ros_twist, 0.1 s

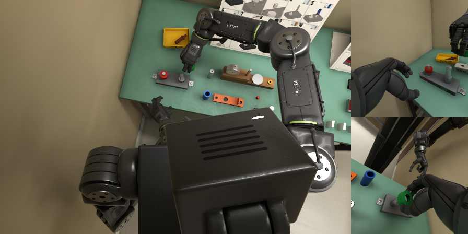R 455 -5 144, -6 11 -99, -84 53 11, 28, tips 13 17 105, 20 59 105, 5 57 105, -9 36 47, -18 35 43. L 306 99 117, 53 -20 -83, -62 -75 -22, 39, tips 12 -13 104, 20 -66 105, 5 -65 105, -9 -34 54, -18 -33 48. Base. Camera 119 62 1004, 15 0 -99, -2 -100 0

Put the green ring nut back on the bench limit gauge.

right_twist: {linear: {x: -0.041, y: 0.067, z: -0.072}, angular: {x: -0.21, y: -0.13, z: 0.57}}
right_gripper: {position: 0.013}
right_thumb: {thumb_x: 0.009, thumb_y: 0.049, thumb_z: -0.016}
right_index: {index_x: -0.003, index_y: -0.026, index_z: -0.006}
right_middle: {middle_x: 0.000, middle_y: -0.033, middle_z: -0.007}
right_ring: {ring_x: 0.000, ring_y: 0.000, ring_z: 0.000}
right_little: {little_x: 0.000, little_y: 0.000, little_z: 0.000}
left_twist: {linear: {x: 0.000, y: 0.000, z: 0.000}, angular: {x: 0.00, y: 0.00, z: 0.00}}
left_gripper: {position: 0.040}
left_thumb: {thumb_x: 0.000, thumb_y: 0.000, thumb_z: 0.000}
left_index: {index_x: 0.000, index_y: 0.000, index_z: 0.000}
left_middle: {middle_x: 0.000, middle_y: 0.000, middle_z: 0.000}
left_ring: {ring_x: 0.000, ring_y: 0.000, ring_z: 0.009}
left_little: {little_x: 0.000, little_y: 0.000, little_z: 0.000}
cmd_vel: {linear: {x: 0.000, y: 0.000}, angular: {z: 0.00}}
